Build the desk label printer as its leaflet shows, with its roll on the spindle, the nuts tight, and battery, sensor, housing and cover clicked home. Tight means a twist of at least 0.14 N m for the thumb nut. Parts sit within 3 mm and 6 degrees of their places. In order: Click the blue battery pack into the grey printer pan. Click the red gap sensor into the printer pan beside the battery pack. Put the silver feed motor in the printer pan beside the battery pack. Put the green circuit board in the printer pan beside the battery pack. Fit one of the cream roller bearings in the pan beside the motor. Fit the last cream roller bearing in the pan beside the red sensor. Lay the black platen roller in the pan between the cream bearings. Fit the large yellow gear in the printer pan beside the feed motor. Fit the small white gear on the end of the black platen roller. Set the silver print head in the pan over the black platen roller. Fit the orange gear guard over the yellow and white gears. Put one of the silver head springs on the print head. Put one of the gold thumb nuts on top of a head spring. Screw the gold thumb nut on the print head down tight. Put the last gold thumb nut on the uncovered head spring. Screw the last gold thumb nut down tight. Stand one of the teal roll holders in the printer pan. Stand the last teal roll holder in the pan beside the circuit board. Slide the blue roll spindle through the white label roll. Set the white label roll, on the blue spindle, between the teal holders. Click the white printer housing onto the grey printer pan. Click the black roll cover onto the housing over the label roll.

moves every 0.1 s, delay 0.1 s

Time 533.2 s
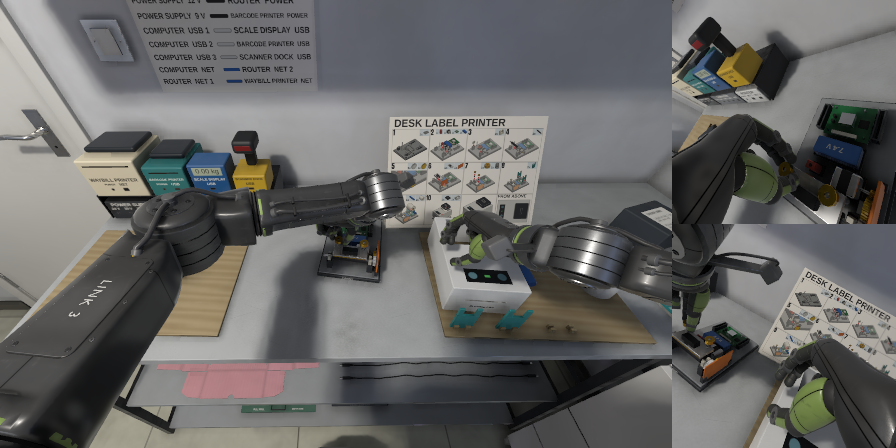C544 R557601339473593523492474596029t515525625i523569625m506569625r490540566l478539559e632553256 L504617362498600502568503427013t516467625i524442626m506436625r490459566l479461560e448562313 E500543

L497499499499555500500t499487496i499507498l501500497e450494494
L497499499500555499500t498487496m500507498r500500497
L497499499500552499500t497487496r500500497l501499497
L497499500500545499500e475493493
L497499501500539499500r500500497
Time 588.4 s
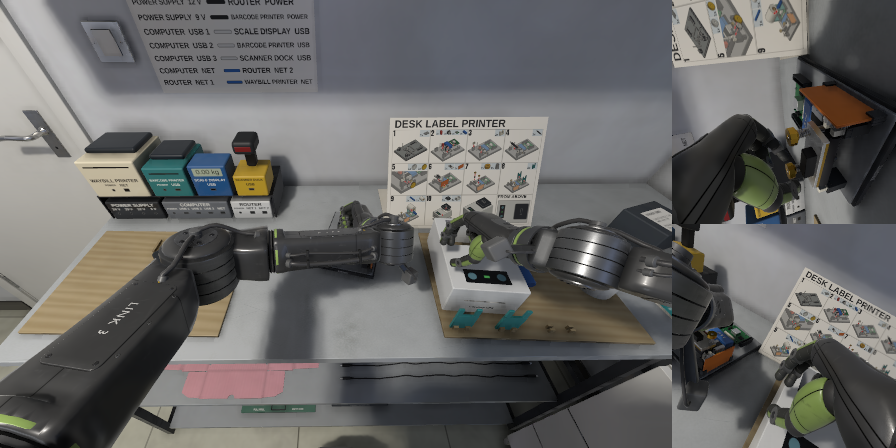C544 R558602340473593523492474596029t515525625i523569625m506569625r490540566l478539559e632553256 L503619367428562532459500409014t515474625i515433625m506457574r491460566l479461560e454576310 E500543

Lt500500499i501505500
Lt500500499i501505500
Li500503500
Lt502485496i502512496m500500499r499500499l500500499
Lt503471490i504524489m500500497r500500497l501500497
Lt505462483i507532482
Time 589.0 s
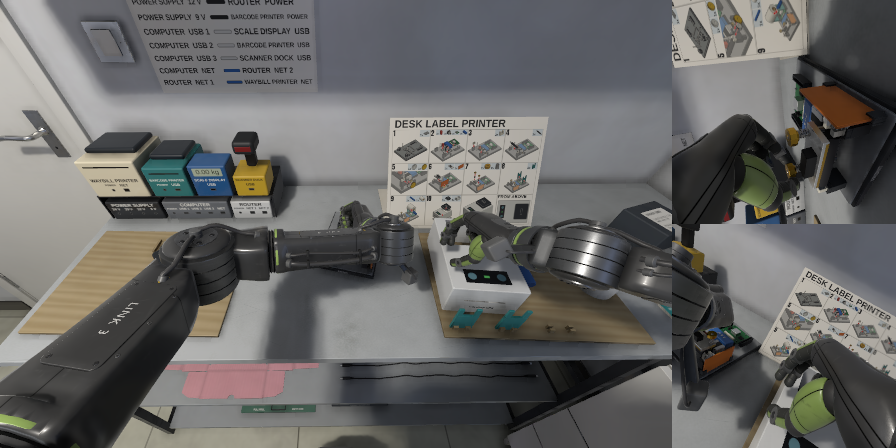C544 R557602340473593523492474596029t515525625i523569625m506569625r490540566l478539559e632553256 L503619367428562532459500409008t515471624i516440626m506457574r490460566l478461560e454576310 E500543

L499499498501505500500m500500497r500500497
L499499497500511500500i503532482m500500497r500500497l501500497
L499498497500513500500i506531483m500500497
L498498498500512500500m500500497r500500497
L499499499500510500500t504465484m500500497r500500497l500500498
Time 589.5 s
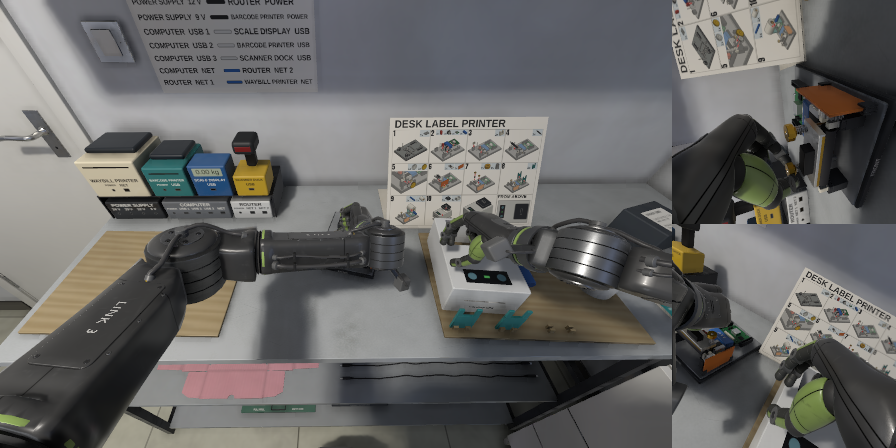C544 R557602340473593523492474596029t515525625i523569625m506569625r490540566l478539559e632553256 L503619366432562540449500414005t515469624i516441625m506456570r490460561l479461556e448576310 E500543

L499499499500509500500
L499498499500509500500m500500497r500499498l500499498
L499498499500508500500
L499498499501506499500
L499498500501504499500m500499498r499499499l500499499
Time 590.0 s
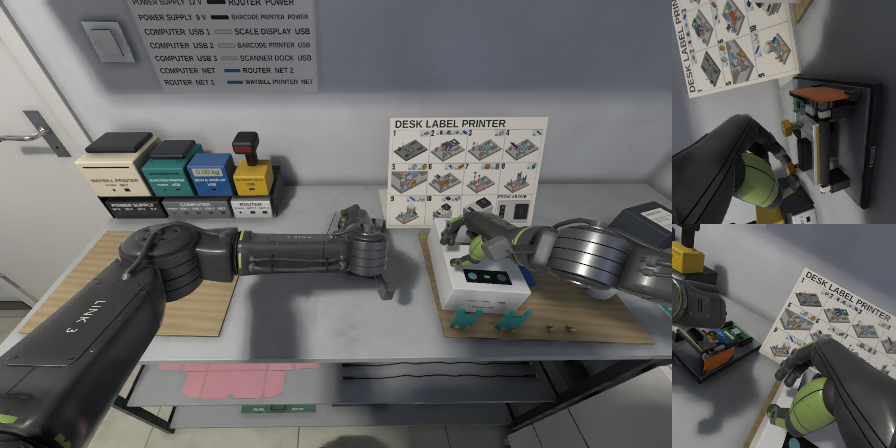C544 R558602340473593523492474596029t515525625i523569625m506569625r490540566l478539559e632553256 L503619366440561551435499424005t516468624i516441625m507456565r491460558l479460553e441575311 E500543

L499499500500503500500
L499498500500503500500
L499498500501503500500r500499499l500499499
L499498500501503500500
L499498500500503499500
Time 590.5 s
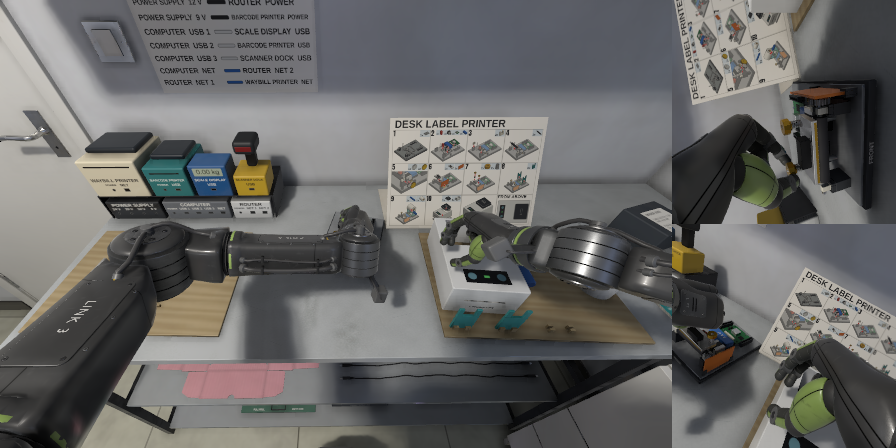C544 R558602340473593523492474596029t515525625i523569625m506569625r490540566l478539559e632553256 L503619366444561556429499430005t517468624i516441625m507455563r490459557l479459552e438575311 E500543

L499498500500504499500e496495501
hold
L499498500501503500500
L499499500501503500500
L499498500500503500500
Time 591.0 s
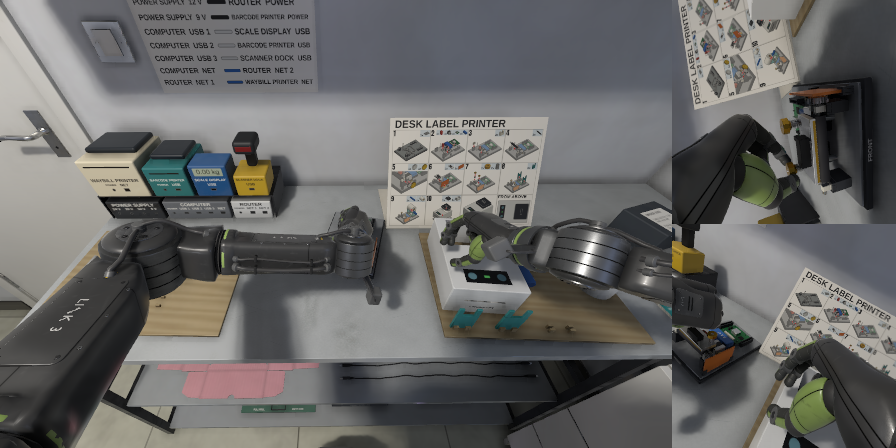C544 R558602340473593523492474596029t515525625i523569625m506569625r490540566l478539559e632553256 L503619366447561559425500434005t517468624i516441625m507455563r490458556l478458551e436573311 E500543

L499498500500503500500
L499498500500503499500
L499498500501503499500
L499498500501503500500
L499499500500504500500t501465484r500499500
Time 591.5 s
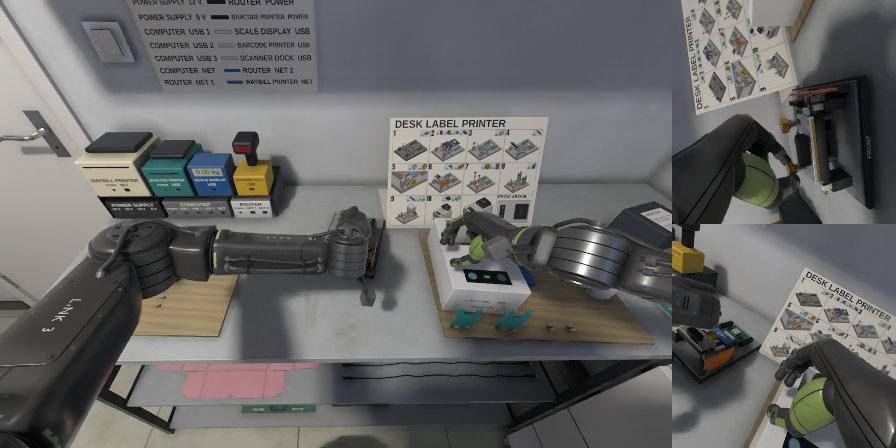C544 R558602340473593523492474596029t515525625i523569625m506569625r490540566l478539559e632553256 L503619366451562561422500438005t517468624i516441625m507455563r490458556l478458551e433573310 E500543

L499498500500504500500
L499498500501505499500
L498498500501507499500
L498498500500509500500
L498498500500509500500
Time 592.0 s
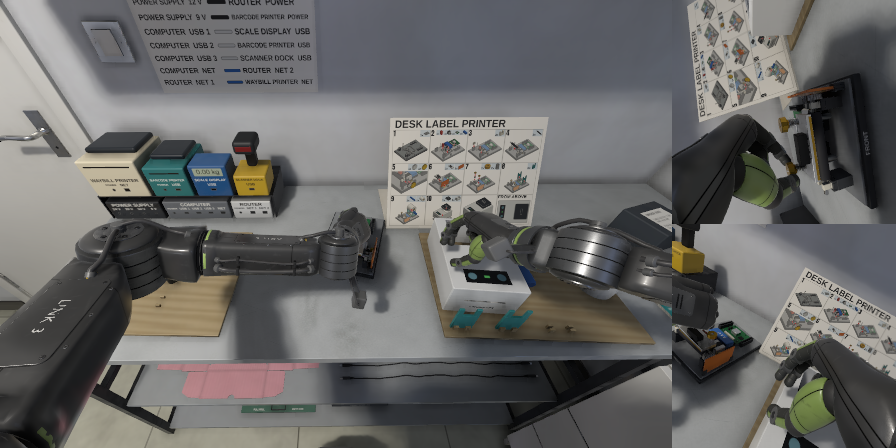C544 R558602340473593523492474596029t515525625i523569625m506569625r490540566l478539559e632553256 L503619366456562566417500445005t516468624i516441625m507455563r490457556l478458551e430573310 E500543

L499498501501507500500
L499498501501504500500
L499498501500503499500
L499498501500503499500
L499498501501503500500
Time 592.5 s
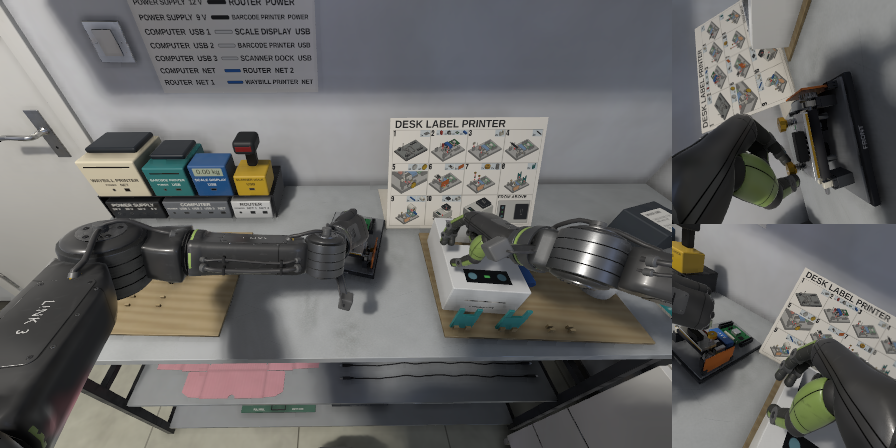C544 R558602340473593523492474596029t515525625i523569625m506569625r490540566l478539559e632553256 L503619366464562570411499454005t517469624i516441625m507455563r490457556l478458551e425572309 E500543

L499498501501503500500
hold
hold
L499498501500504500500
L498498500501508500500
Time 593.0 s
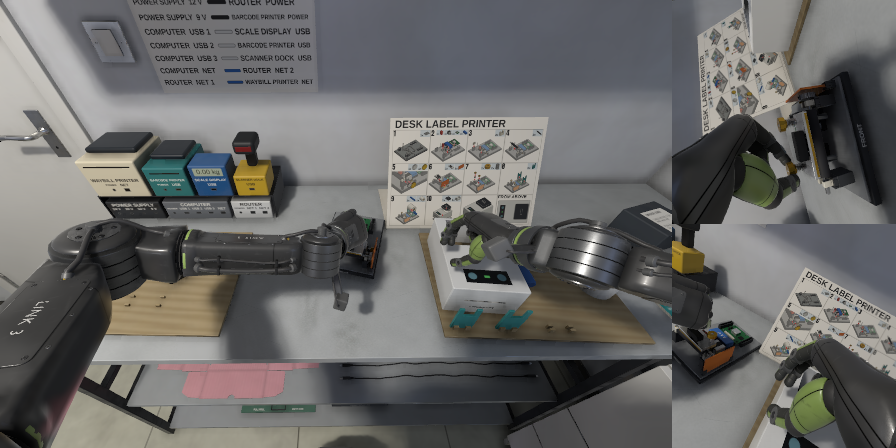C544 R558602340473593523492474596029t515525625i523569625m506569625r490540566l478539559e632553256 L503619366466562571410500457005t517468624i516441625m507455563r490457556l478458551e424571309 E500543

L498498500501509499500
L498498501500508499500t500465484i506533482
hold
hold
hold
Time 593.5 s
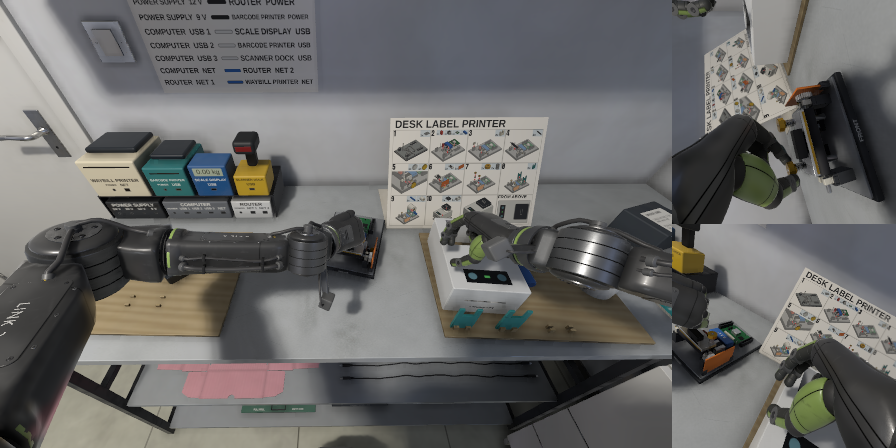C544 R558601340473593523492474596029t515525625i523569625m506569625r490540566l478539559e632553256 L503619366475562575405500469005t517468624i517441625m507455563r490457556l478458551e419570307 E500543

L499499499
hold
hold
hold
L499499499
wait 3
Lt500475491i504525489
Lt500493498i501508498
Lt500501500i501499500
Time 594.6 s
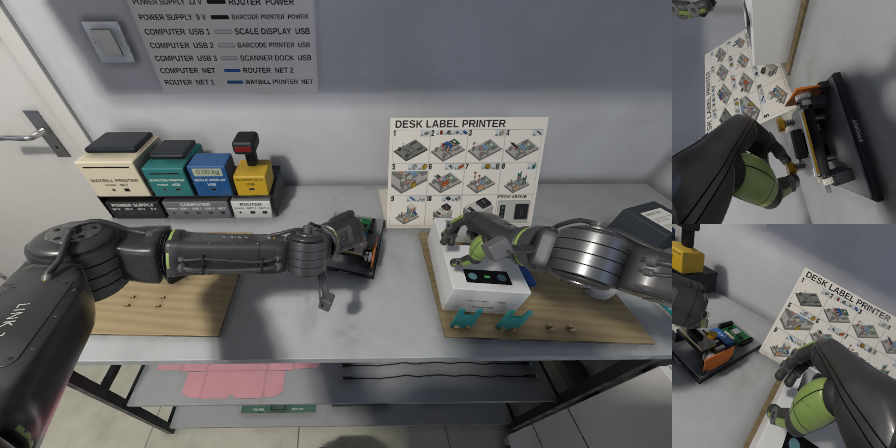C544 R558602340473593523492474596029t515525625i523569625m506569625r490540566l478539559e632553256 L502619365475562575405500468005t516468624i515440625m507455563r490457556l478458551e419570307 E500543

Lt500503500i501497500
Lt499505500i500495500m500500501
Lt499506500i499493500m500500502r500502503l500501501
Lt499505500i499495500m500500506r500502506l501502505
Lt499502500m500500506r500501504l500502504
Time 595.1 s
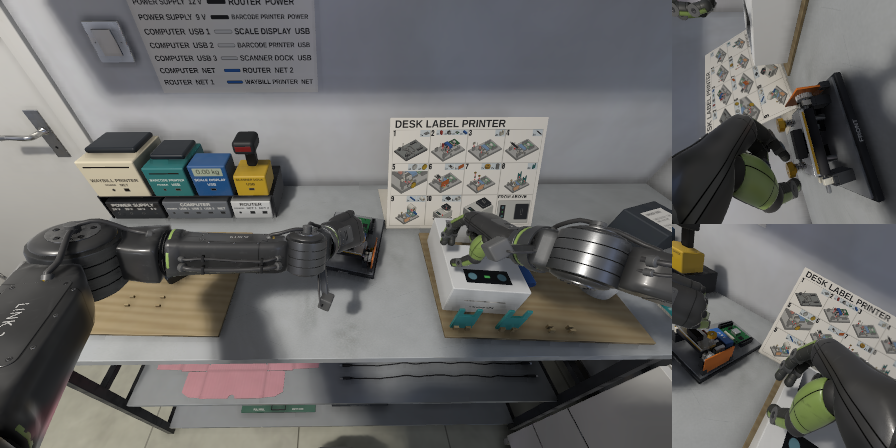C544 R558602340473593523492474596029t515525625i523569625m506569625r490540566l478539559e632553256 L502619365476562575405500469015t516474624i516433626m507455564r490459558l478459552e419570307 E500543

Lt499500500m500500506r500500503l500500504
Lr500500502l500501504
Lt500499500l501501504
Lm500500502r500500502
Lr500500502
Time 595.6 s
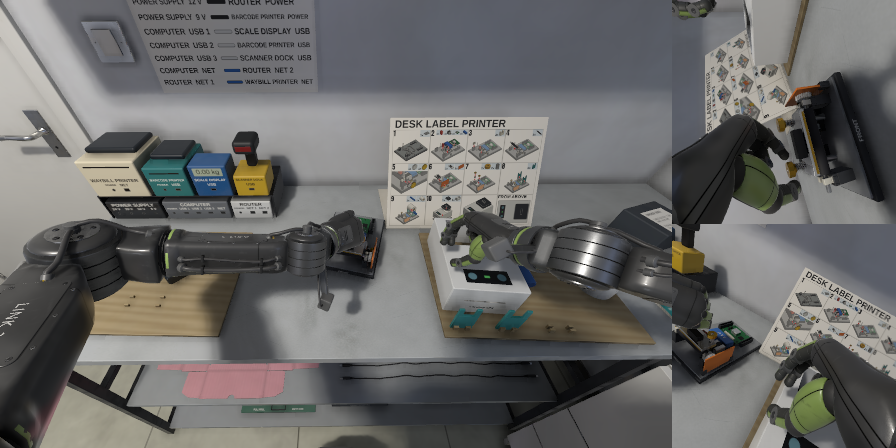C544 R558602340473593523492474596029t515525625i523569625m506569625r490540566l478539559e632553256 L502619365476562575405500469016t515475624i516432626m507455571r490459563l479461559e419570307 E500543

L499499499500498500500
L500499500500493500500m500500501r500500502
L502499501500488500500
L502499501500484500500m499501501
L502499500500482500500
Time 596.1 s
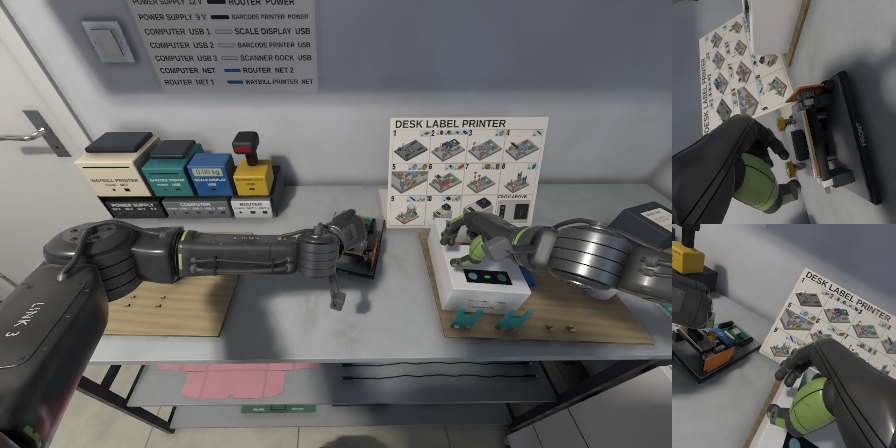C544 R558602340473593523492474596029t515525625i523569625m506569625r490540566l478539559e632553256 L503619366466562571410500457016t515475624i516432626m507456573r490459565l479461559e423572308 E500543

L501499499500482500500
L500499499500482500500
L500499500500482500500
L501500500500482500500e529502503
L502500500500483500500
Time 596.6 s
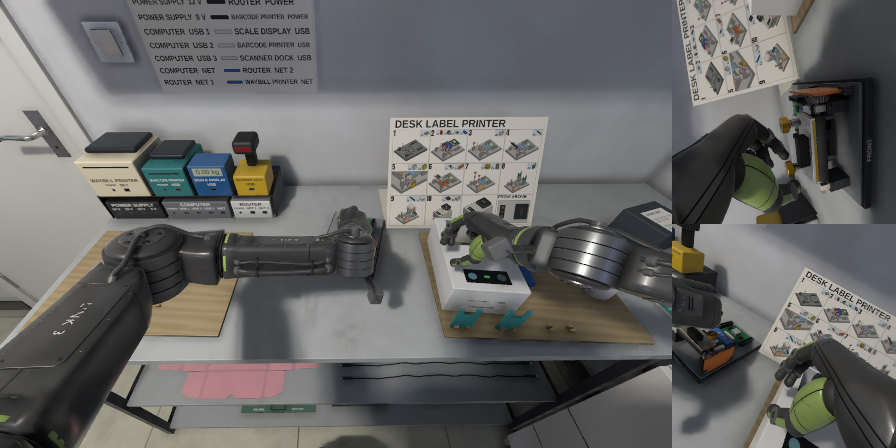C544 R558602340473593523492474596029t515525625i523569625m506569625r490540566l478539559e632553256 L502619366446562557428500431016t515475624i516432626m506457574r490459566l479461559e436576310 E500543

L501498500500483500500
L500499500500483500500
L500499500500486500500
L500498500500492500500
hold
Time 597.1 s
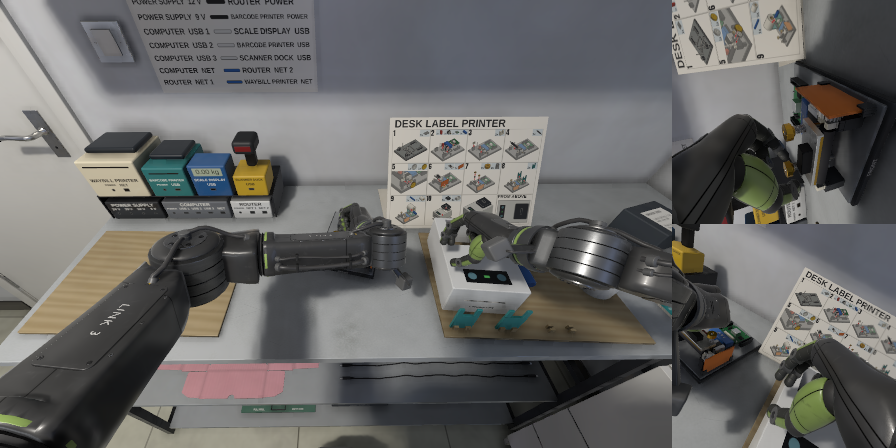C544 R557601340473593523492474596029t515525625i523569625m506569625r490540566l478539559e632553256 L503619366430562536454500411016t515475624i516432626m506457574r490459566l479461559e450577310 E500543

L499499499
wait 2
L499499500
L499498501t500496500i500506500
hold
Lt500496500i500506500
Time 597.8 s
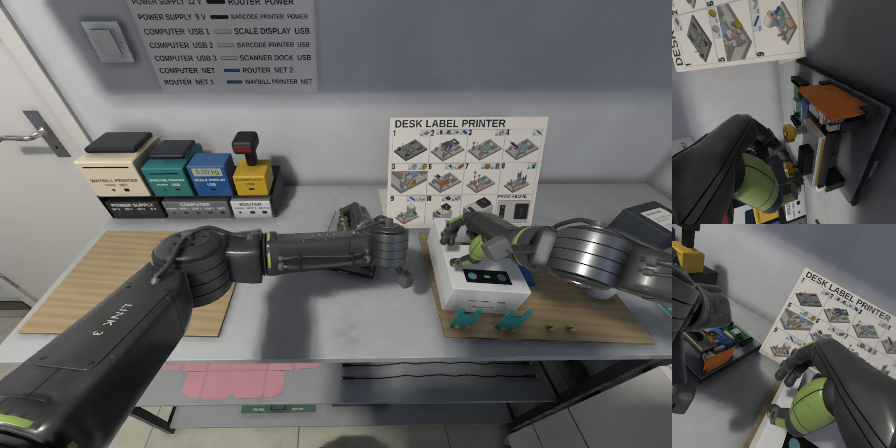C544 R557601340473593523492474596029t515525625i523569625m506569625r490540566l478539559e632553256 L503619366430562535454500411014t515474624i516433626m506457574r490459566l479461559e451577310 E500543

Lt500496500i500506500m500500501
Li500506500
Lt500501500i500503499
Lt501486495i502517493m500500498r500500499l500500499
L499499499t503471488i506529485m500500497r500500497l500500497
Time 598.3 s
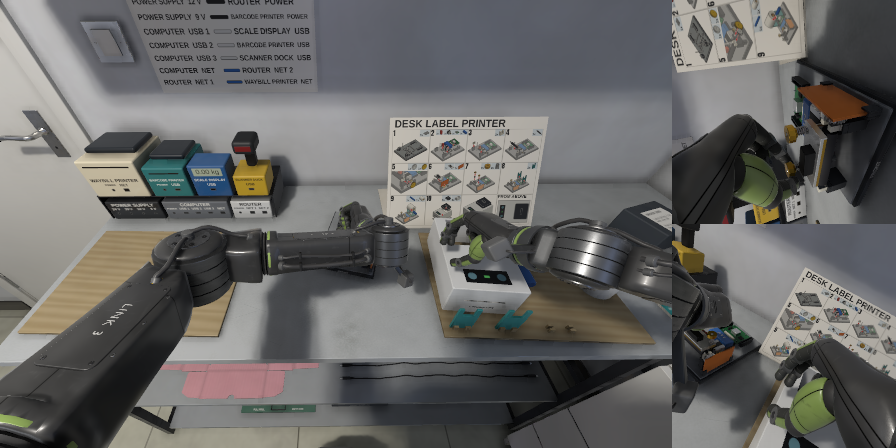C544 R557601340473593523492474596029t515525625i523569625m506569625r490540566l478539559e632553256 L503619366430562536454500411008t515471625i515439626m506457575r490459566l479461559e451577310 E500543

L499499498500501500500t505463482i508536479
L499498497500506500500i507535481m500500497r499500497
L498498497501511500500m500500497r499500497l501499497
L498498497501513500500m500500497
L499498498500512500500i507536480m500500497r500500497
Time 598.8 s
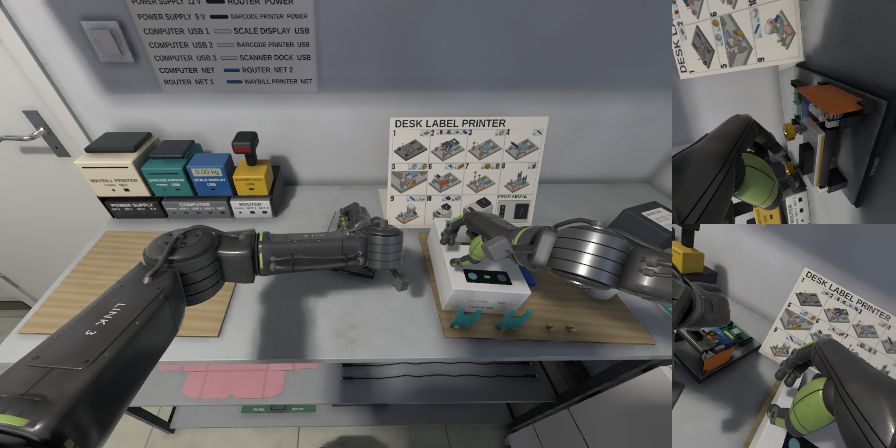C544 R557601339473593523492474596029t515525625i523569625m506569625r490540566l478539559e632553256 L503619366433562542447500415004t516468623i516440625m506456570r490459562l479461556e447577310 E500543

L499499499500510500500t503466484m500500497r500499497l500500498
L499499499500509500500
L499499499500509500500t502466484i508537479m500500497r500499498l500499498e489494501
L499499499500508500500
L499499499500506499500m500500497r500499498
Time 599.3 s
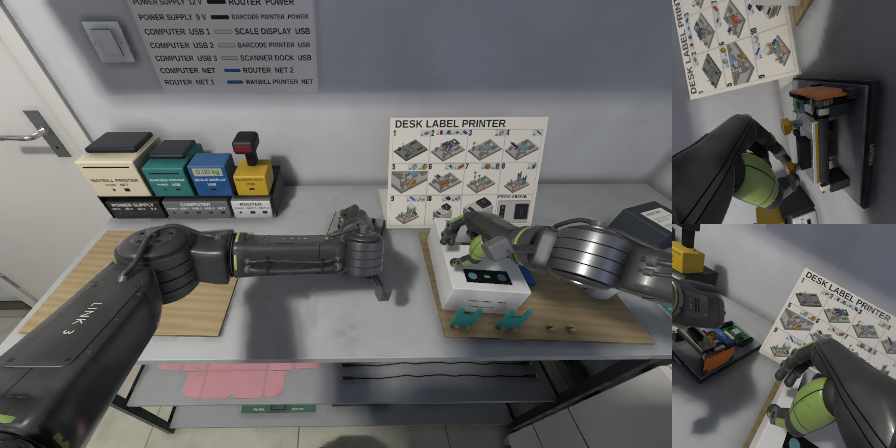C544 R558601340473593523492474596029t515525625i523569625m506569625r490540566l478539559e632553256 L503619366441562553433500426004t517467623i516440626m506456567r490459558l479460553e439575311 E500543

L499499499500504499500
L499499500500503500500t501466484i508537479m500499498r500499499l500499499
L499499500500503500500
L499499499501504500500
L499499499501504500500
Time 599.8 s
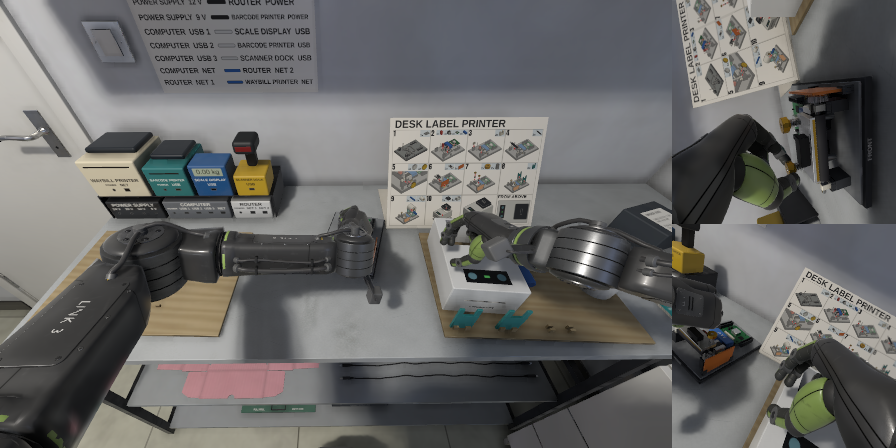C544 R558602340473593523492474596029t515525625i523569625m506569625r490540566l478539559e632553256 L503619366447562558426499432005t518467623i516440626m506455563r490458556l478458551e436575310 E500543

L499499500500503500500
L499499500500503499500
L499498500500504499500
L499499499500499500500
Lt500467484
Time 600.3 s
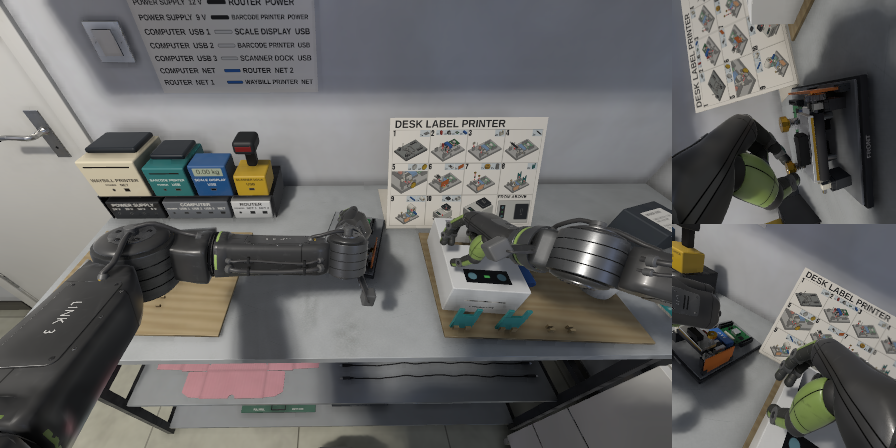C544 R558602340473593523492474596029t515525625i523569625m506569625r490540566l478539559e632553256 L502619366450562561422500437005t518467623i516440626m506455563r490457556l478458551e433574310 E500543

hold
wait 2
Lt499479492i505524489
Lt500496499i501505499
Lt500502500i500498500
Lt500504500i500497500
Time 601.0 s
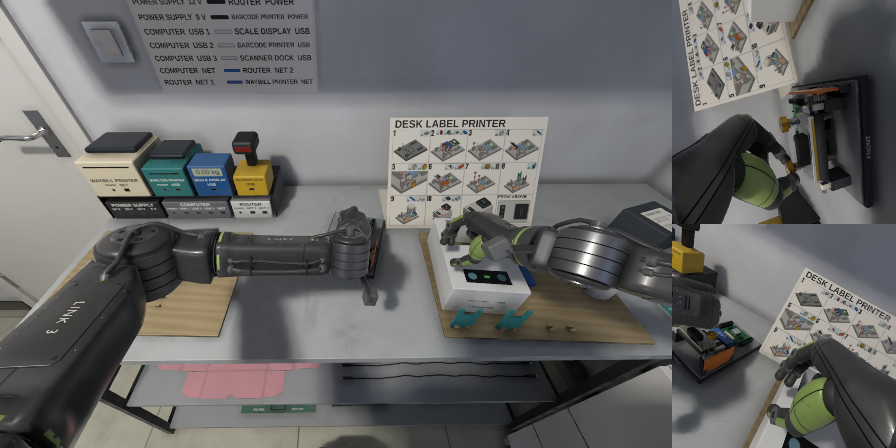C544 R558602340473593523492474596029t515525625i523569625m506569625r490540566l478539559e632553256 L502619366448562559424499435005t517467623i515440626m506455563r490457556l478458551e434575310 E500543

Lt500504500i500496500
Lt500503500i500497500
Li500497500m500500501r500500501l500500501
Lt499501501m500502504r500500503l500502504
L498499498t498500501m500501504r500501503l500501503
